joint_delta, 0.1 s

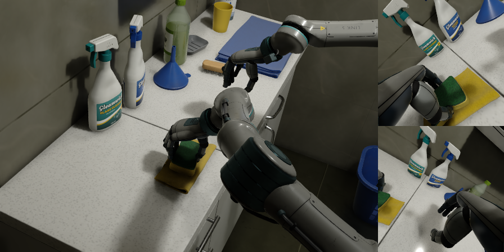R joints 138 44 41 93 91 51 -153, 642 -205 1013, 2 11 -99, 100 4 2, 40, tips 15 20 122, 21 75 123, 4 75 123, -12 75 120, -27 78 107. L joints 116 12 56 83 60 73 -110, 636 5 910, 1 0 -100, -96 -26 -1, 45, tips 16 -13 123, 21 -73 123, 4 -73 123, -13 -69 120, -28 -68 108. Torso joints 747. Camera 142 731 1689, 44 -65 -62, -77 -62 10

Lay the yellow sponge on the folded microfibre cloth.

R500500500500500500500499t500500500i500500500m500500501r500500500l500499500 L498500499500499499502508t499506500i500489500m500488500r501488501l499487499
